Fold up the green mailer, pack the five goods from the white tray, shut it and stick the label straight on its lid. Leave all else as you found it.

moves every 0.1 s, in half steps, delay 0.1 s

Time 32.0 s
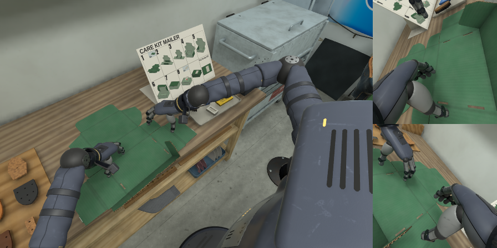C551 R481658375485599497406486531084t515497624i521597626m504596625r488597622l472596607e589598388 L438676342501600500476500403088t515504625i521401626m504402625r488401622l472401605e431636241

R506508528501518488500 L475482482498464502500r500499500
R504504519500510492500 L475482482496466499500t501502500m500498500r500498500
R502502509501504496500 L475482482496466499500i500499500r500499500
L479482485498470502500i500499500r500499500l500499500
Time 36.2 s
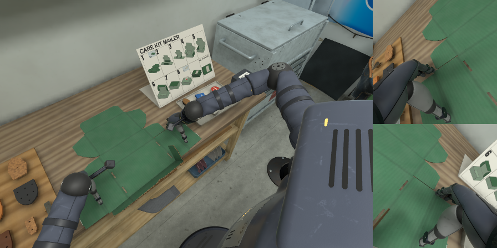C551 R498685384509599491433513573096t515488623i521606624m504608625r487607621l473601604e583604388 L422685317509599490568487428096t515512623i521398625m504392625r487393622l472396602e430637224

R534504466498504498500m500497501e520500500 L531502472498508498500i500495498
R523502476498504498500i500499500e510496500 L521502480498506498500i500495498
R508496493e502494500 L505494497i501495498
R494486507498500500500t500502501i500498501m500496501r500498500l499502499e498488502 L494484509500502500500t500499500i501500500m500502500r500503500l500502501
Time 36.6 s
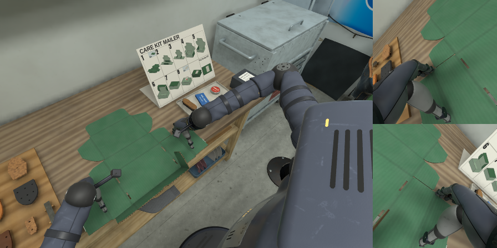C551 R504685378509599491436513575096t515488623i521605624m504606625r487607621l473601604e588605388 L427685312509599489565486425096t515512623i521395624m504394625r487393622l472396602e430636218

R486468509500496502500e502486500 L493468515502504500500m500501500r500501500l500501501
R485452505502494502500t500504501i500497501m499497500r500496500l500501500e504478499 L497454514504506503500t500497501i500502500m500503500r500503500l500502501
R485436501505492503500m500499500e500472498 L501436515505508505500
R484426499507490506500t500503501i500498501m500499500r500497500l500499501e503468496 L503426517505510505500t500497501i500501500m500503500r500503500l500501501
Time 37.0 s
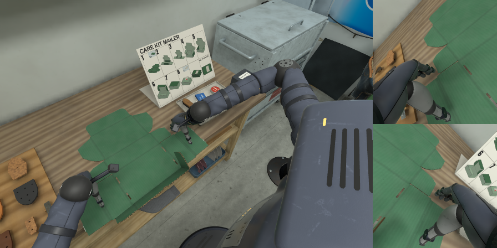C551 R501677379508599491433512573096t515490624i521603625m504602626r487603621l472602604e588601388 L426677315507599491562489422096t515510624i521400626m504397625r487396622l472399604e429634220

R485436501505492505500t500505502i500497501 L501436515505508503500t500493502i500497500m500501501e492474511
R489456502502494502500t500501500i500499500 L502456511504506503500t500498501i500497499
R494478499t500503501i500498501 L501478506t500496501i500497499m500502500
Rt500498499i500501499 Lt500492502i500502501m500504500
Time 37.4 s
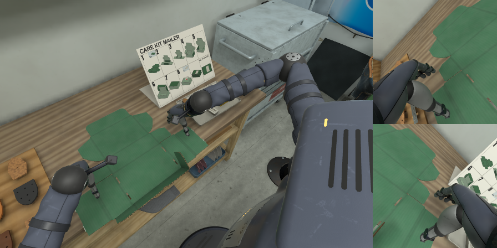C551 R498665380505600495429508570092t515494625i521600626m504602626r487602621l472600605e589595388 L427665318504600494558493419092t515506625i521399626m504398626r487398622l472399604e427630222

R500500500502500500500i500501500 Lt500502500i500499500m500500499
Li500500499m500499500
Li500499499m500498500
B499500500
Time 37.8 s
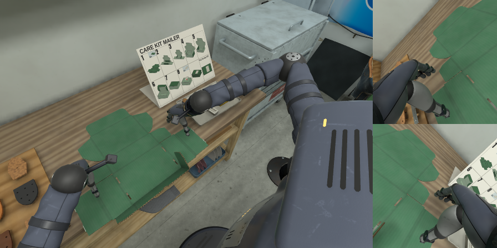C551 R498665379505600496429507570094t515493624i521602626m504602626r487602621l472600605e589595388 L427665318504600494558493419091t515506625i521400626m504399625r487398622l472399604e427630222

Li500499500 B490500498
B477500496
B467500493
B466500493
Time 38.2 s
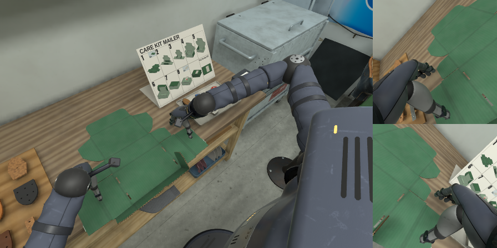C551 R503665376506600495429508570094t515493624i521601626m504602626r487602621l472600605e593595384 L431665315504600493558492419093t515507624i521399625m504399625r487398622l472399604e430630219

B475500494
hold
hold
hold
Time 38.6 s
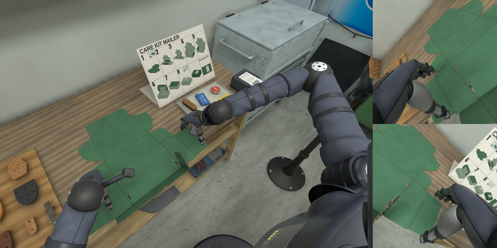C551 R512664369505600496430506571094t515493624i521601626m504602626r487602621l472600605e602595376 L439664309503600494556493418093t515507624i521399625m504399625r487398622l472399604e437630214

hold
hold
hold
hold
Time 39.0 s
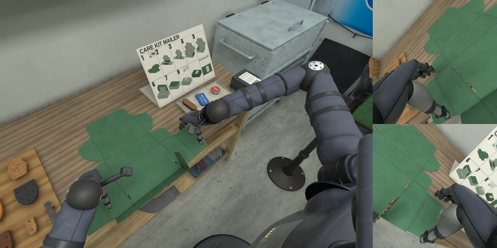C551 R511664370505600496430507571094t515493624i521601626m504602626r487602621l472600605e602595377 L438664309503600494556493418093t515507624i521399625m504399625r487398622l472399604e437630214

R497502504
hold
hold
R500500502497500504500 L516502512502506500500t500498500i500502500m500501500r500502500l500501501
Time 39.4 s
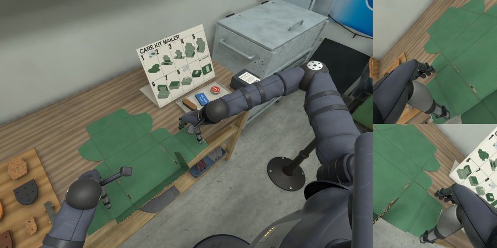C551 R511665370505600495430507571094t515493624i521601626m504602626r487602621l472600605e602595377 L438665310504600494557493418093t515507624i521399625m504399625r487398622l472399604e437630214

R498502508494500509500t500499500r500501500l500502499 L533510529504514501500t500491502i500505501m500503500r500505500l500504502
R497504514489502514500 L554516546505522503500t500496500i500505500m500505500l500503501
R498504518484502517500t500499500i500501499m500501499r500501500 L570520558507528504500t500494501i500503501m500502500r500505500l500503502
R498504518483502521500r500501500 L573520560508530502500t500483501i500508501m500504500l500501501
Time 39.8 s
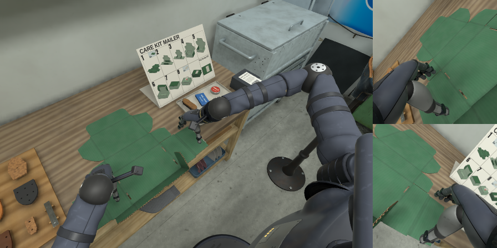C551 R510665372498599489430506571095t515492624i521601626m504602626r487602621l472601604e605596377 L447667317502600496546496411083t516501625i521404626m504402625r487403622l472404607e438632218

R496504520483502523500t500499500i500502499r500501500l500501499 L566522555508528502500t499499499i500503499m500505500r500504500l500503501
R496504520481502523500m500501500 L553530542506522501500i500500499m500505500r500503500
R496504520481504523500t500499500i500505499r500501500 L537540528504516501500t500506498i500500499m500504500
R496504518483504523500 L521554517504508501500t500495500i500503500e511520506
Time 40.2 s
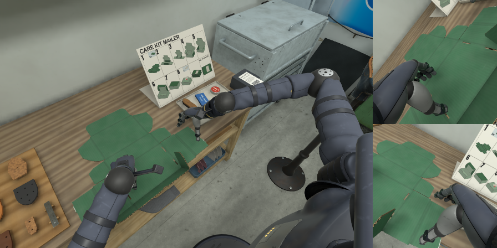C551 R509666375481595476430505572095t515491624i521599626m504603625r487603622l473599605e613600376 L460673328500600501528500404075t515498625i521407626m504408625r488408622l473410609e441638228

R496504518483502523500t500499500i500504499m500501501r500501500l499504498 L511564506502504500500t500499500i500502500m500501500
R496506520483502521500m500501500r500501500 L502556502
R496506520483502521500t500499500i500501500m500501500r500501500 L500542502
R496506520481502523500i500501500r500501500 L500530500502500502500
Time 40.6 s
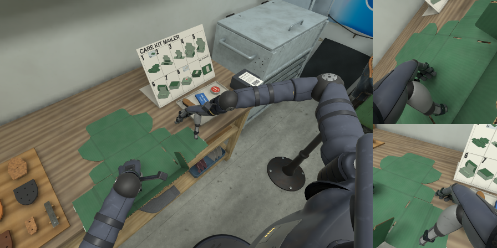C551 R507667379466587464431503572096t515490624i521604625m504604625r487605622l472602603e618604374 L461685330500600502525502403072t515496625i521410626m504409625r488408622l473411609e443643229

R494506517481502523500t500499500m500501500r500501500l500501499e509506498 L501522496505500505500
R494508519483502523500i500501500m500501500r500501500 L501522494511500508500
R492508521483504521500t500499500m500502500r500501500 L502522492518500514500
R492508521481504521500i500502499m500501500 L502520490523500519500t501498500m501498501
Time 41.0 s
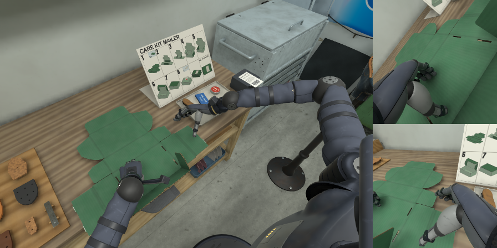C551 R506667382451574454432501573096t515489623i521604625m504605625r487606621l473601604e620606374 L462686330494600508525509404074t514499624i521409626m504410625r488408622l473411609e444644227

R492506519484502519500 L502520490524500521500
R495506513491502512500i500501500l499504498e512544490 L501522496516500514500t501497501
Re506534493
Re506528493 Lm500498501
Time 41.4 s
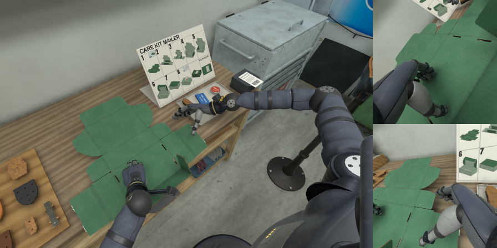C551 R504668385442564449433499574096t515488623i521606624m504606625r487606621l472602603e622615372 L462685330483596521523524406074t514499624i521409626m504410625r488408622l473411609e446648221

Re508530491
Re506532491 Lm501497501
Re504532491 Lt502496501
Re502532490
